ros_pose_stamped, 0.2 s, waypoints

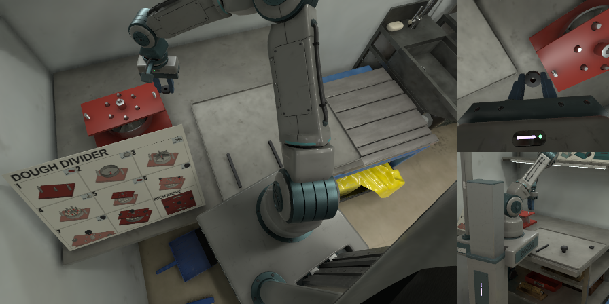R 581 113 159, 0 0 -100, 53 85 0, 29. Base. Camera 18 224 809, 36 -24 -90, -51 -86 2
pose: {position: {x: 0.5807, y: 0.1130, z: 0.1586}, orientation: {x: 0.276, y: 0.961, z: -0.001, w: 0.001}}
gripper: {position: 0.0290}
base: {forward: 0.0000, left: 0.0000, turn_left: 0.000}

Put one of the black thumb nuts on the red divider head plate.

pose: {position: {x: 0.5982, y: 0.1279, z: 0.1581}, orientation: {x: 0.196, y: 0.981, z: 0.000, w: 0.001}}
gripper: {position: 0.0195}
base: {forward: 0.0010, left: 0.0000, turn_left: 0.000}
